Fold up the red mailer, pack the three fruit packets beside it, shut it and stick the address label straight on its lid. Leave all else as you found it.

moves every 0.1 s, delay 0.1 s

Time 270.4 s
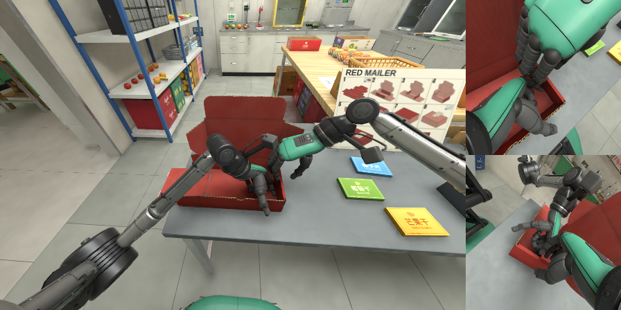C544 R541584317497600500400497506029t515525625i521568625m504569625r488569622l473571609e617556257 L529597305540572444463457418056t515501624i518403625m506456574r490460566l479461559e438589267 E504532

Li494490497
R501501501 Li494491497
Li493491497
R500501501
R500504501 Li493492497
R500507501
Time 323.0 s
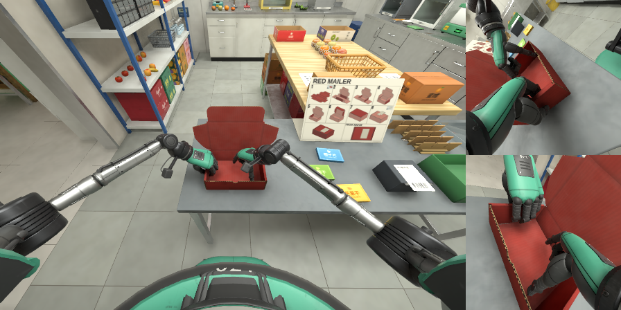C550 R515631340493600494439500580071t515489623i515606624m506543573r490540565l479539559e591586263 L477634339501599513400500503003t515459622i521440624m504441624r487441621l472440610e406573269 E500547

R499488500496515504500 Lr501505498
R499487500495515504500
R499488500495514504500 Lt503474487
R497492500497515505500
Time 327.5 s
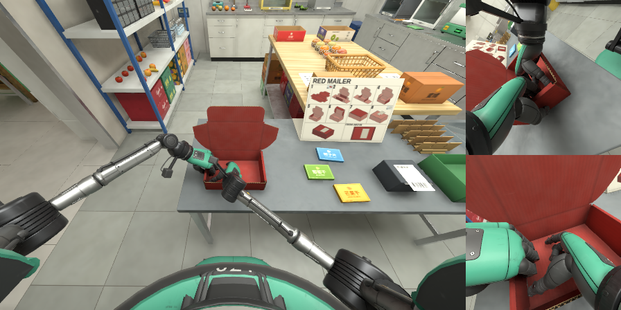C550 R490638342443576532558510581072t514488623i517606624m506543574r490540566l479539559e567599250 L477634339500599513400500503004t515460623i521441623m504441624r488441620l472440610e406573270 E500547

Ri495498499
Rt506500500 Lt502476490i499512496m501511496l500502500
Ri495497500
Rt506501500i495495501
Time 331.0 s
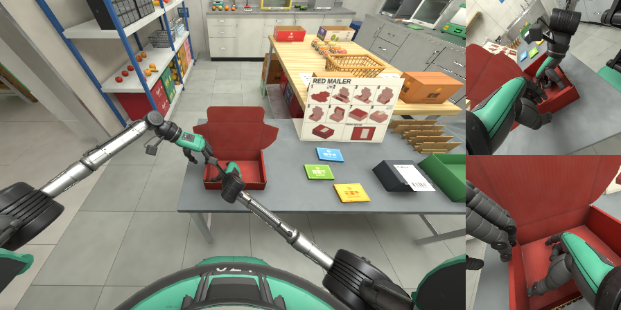C550 R490638343444575534559507581071t515487622i515603624m506543574r490540566l479539559e567599250 L472618342509600500400509501028t515475624i521432625m504431626r488431621l472429610e405568273 E500547

hold
Rt502499499
hold
hold
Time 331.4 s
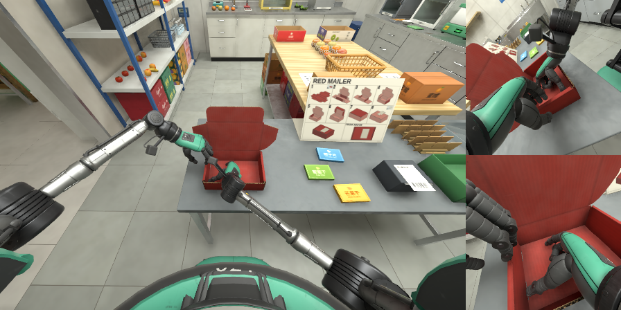C550 R490638343444576534559508581070t517487623i515602625m506543574r490540566l479539559e567599250 L472618342509600500400509501028t515475624i521432625m504431626r488431621l472429610e405568273 E500547

Rt500500499
Rt498500500
Rt497501500
Rt500500501
Rt500500501
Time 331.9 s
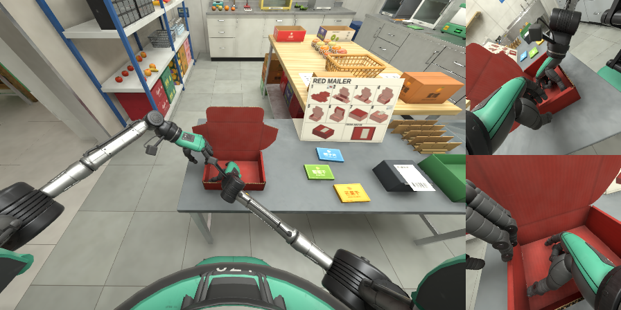C550 R490638343444575534559508580070t515487622i515601625m506543574r490540566l479539559e567599250 L472618342509600500400509501028t515475624i521432625m504431626r488431621l472429610e405568273 E500547

Rt501500501
hold
L499502501e499497501
L498506501
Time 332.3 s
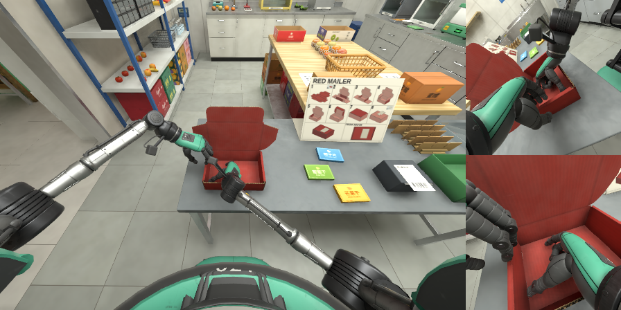C550 R490638343444575534559508580070t515487623i515601625m506543574r490540566l479539559e567599250 L472618342509600500400509501028t515475624i521432625m504431626r488431621l472429610e405568273 E500547

L497508501
L499507500
L499504501
L500504501
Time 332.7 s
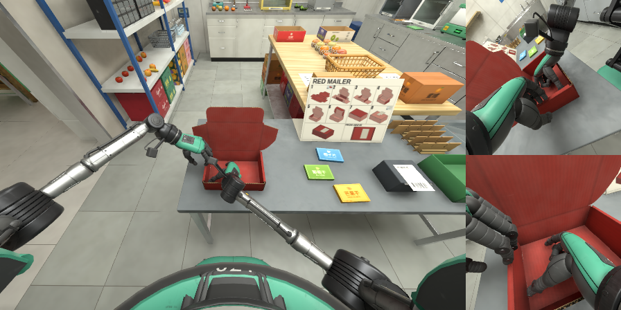C550 R490638343444575534559508580070t516488623i515601625m506543574r490540566l479539559e567599250 L472621342509600500400509501028t515475624i521432625m504431626r488431621l472429610e405569273 E500547

hold
L499503501
Lm501499500
hold
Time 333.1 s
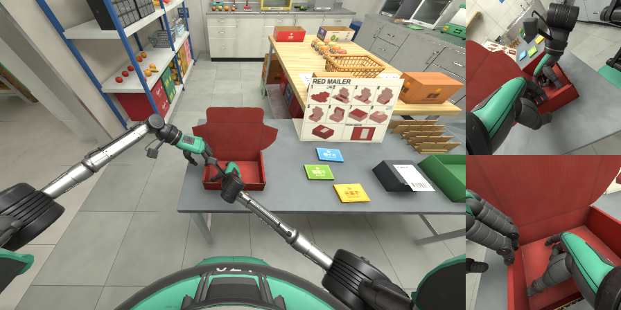C550 R490638343444575534559508580070t516488623i515601625m506543574r490540566l479539559e567599250 L472621343510600500400510501028t515475624i521432625m504432625r488431621l472429610e405569273 E500547

hold
Lm500500501
hold
L500504501
L500507501
Ri495489502 L499509501
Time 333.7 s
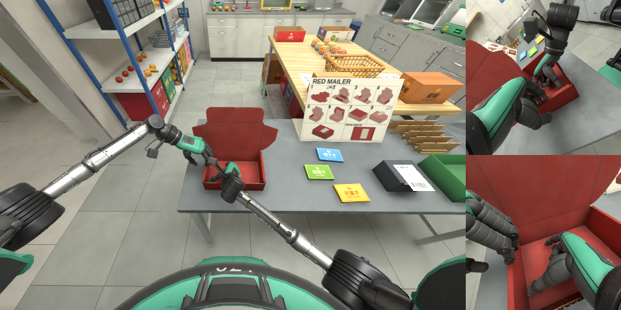C550 R490638343444575534559508580070t516488623i515601625m506543574r490540566l479539559e567599250 L472621343510600501400510501028t515475624i521432625m504432625r488431621l472429610e405569273 E500547

L498510500
L498511500i500499501m499498502
L498512501
Lm499498503
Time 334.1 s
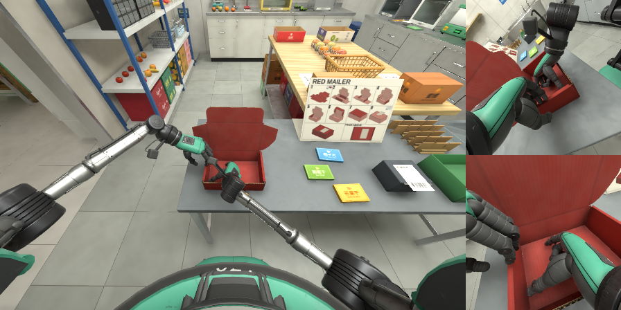C550 R490638343443575534559508581070t516488623i515602625m506543574r490540566l479539559e566599250 L472622343511599501401511501027t515475624i521432625m504433624r488431621l472429610e405569273 E500547

Lm499497503
Li500498501
Lm499496503
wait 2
Li500497500m499495503
hold
Lm499495504
Lm499495504
hold
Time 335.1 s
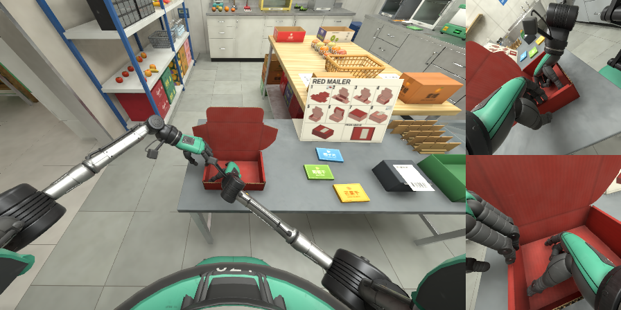C550 R490638343443575534559508581070t516488623i515602625m506543574r490540566l479539559e567599251 L472622343511599501401511501028t515475624i521431625m504432624r488431621l472429610e405569273 E500547

Lm499494504
Li500501500
Lm499493505
hold
Li500501500m499492505
L498512501
hold
Lm499491505
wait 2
Lm499490505
hold
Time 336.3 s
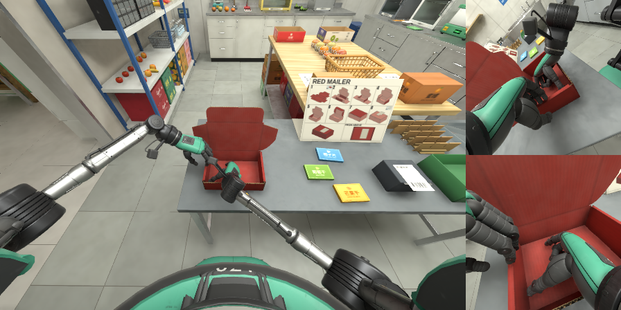C550 R490638343443575534559508581070t516488623i515602625m506543574r490540566l479539559e567599251 L472621343511599501401511501028t515475624i521431625m504432625r488431621l472429610e405569273 E500547

hold
hold
Rt499500500
Lm499490505
hold
hold
Lm498490505
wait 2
L493498501t500504500i500496500m498485504r500496500l500496500
L488484502498499502500
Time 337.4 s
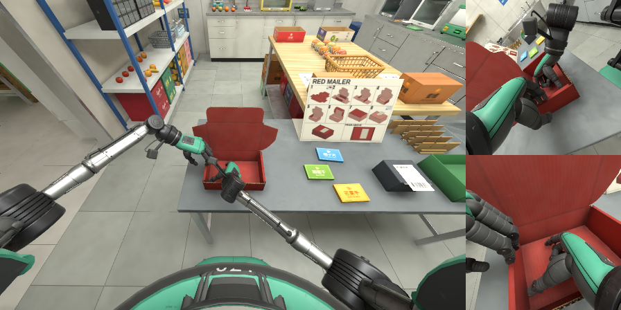C550 R490638343443575534559508581070t515488623i515602625m506543574r490540566l479539559e567599251 L472621343511599501401511501029t515475624i521431625m504431625r488431621l472429610e405569273 E500547

L489479504496494501500i500497500m499488502
L492482504493488500500m501505498
R500510498 L493486503492485499500m502510496
L492487504492485498500
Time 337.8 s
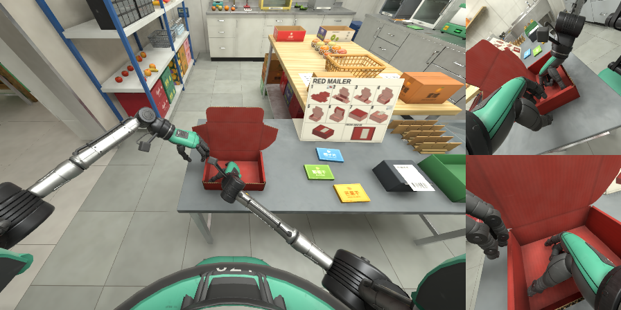C550 R490638343444575534559508581069t515488623i515601625m506543574r490540566l479539559e567599250 L468614343510599496401510492041t515479624i521427625m502418629r488427621l472425610e402566272 E500547

L492488504492485498500
L493488504492484498500
L494488504492484498500m500501500
L493487504492485498500
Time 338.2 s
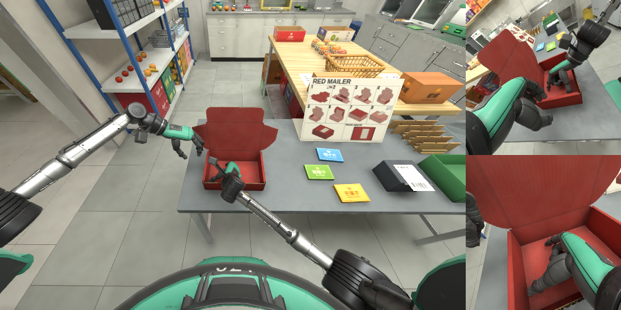C550 R490638343444575534559508581069t515488623i515601625m506543574r490540566l479539559e567599250 L465608344515598488406510468037t515479624i521427625m504427625r488427621l472425610e399564270 E500547

L493487504492485498500
L492488504492485498500
L493488504492485498500
L493487504492485498500
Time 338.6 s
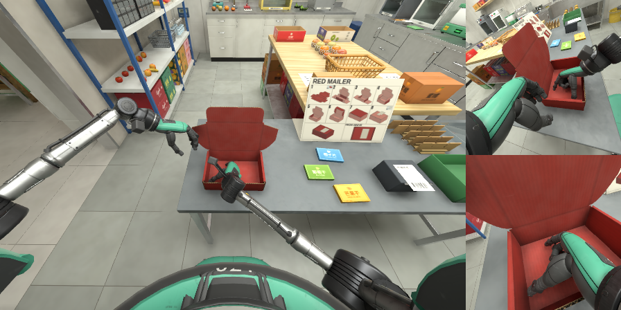C550 R490638343443575534559508581069t515488623i515601625m506543574r490540566l479539559e567599250 L462603345521596481416508446036t515479624i521427625m504427625r488427621l472425610e396562268 E500547

L492487504492485499500
L493487504492485499500e492490496
L492487504492484498500e491489496
L493488504493485498500
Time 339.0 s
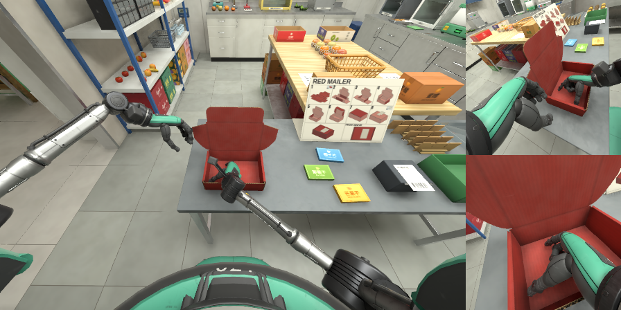C550 R490638343444575534559508581069t515488623i515601625m506543574r490540566l479539559e567599250 L459597346529593475430502428036t515479624i521427625m504427625r488427621l472425610e393559266 E500547

Ri496490501 L495494502495491499500
L498498502
hold
hold
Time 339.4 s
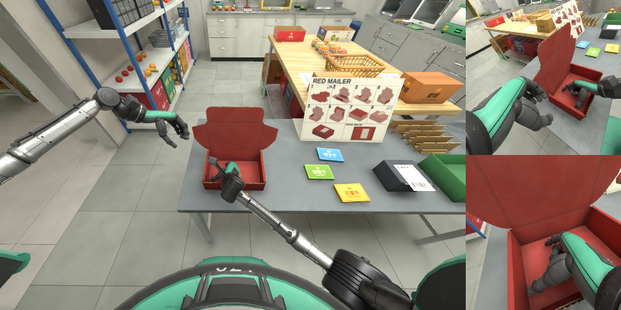C550 R490637343444575534559508580069t515488623i515601625m506543574r490540566l479539559e567599250 L457593346534590473441498419036t515479624i521427625m504427625r488427621l472425610e391556265 E500547

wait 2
E499499
E498493
E496488
E497489
hold
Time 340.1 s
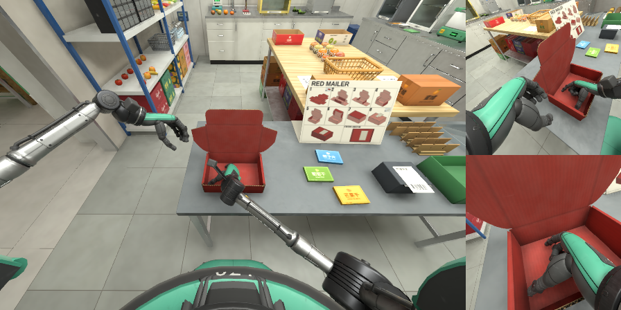C549 R489638342443575534558508581069t515488623i515601625m506543574r490540566l479539559e567599250 L457593346534590473441498419036t515479624i521427625m504427625r488427621l472425610e391557264 E500546

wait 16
Ri497490502
hold
hold
hold
hold
hold
hold
Ri496490501
hold
hold
hold
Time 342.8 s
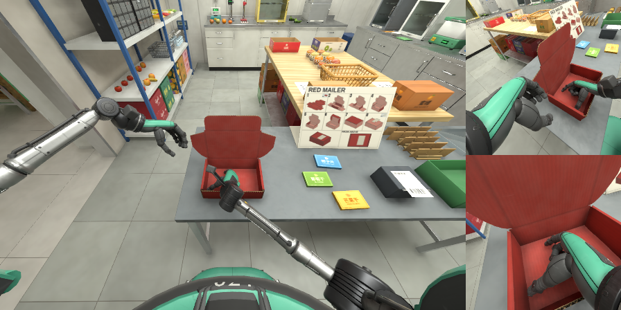C548 R489638342443575533558508581069t515488623i516601625m506543574r490540566l479539559e566600250 L456594345534590474442498418036t515479624i521427625m504427625r488427621l472425610e391557263 E500544

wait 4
Ri495490502
L500500501
L503494506498496497500
L507487513497490493500
L510482516496487491500
L511481516495486491500
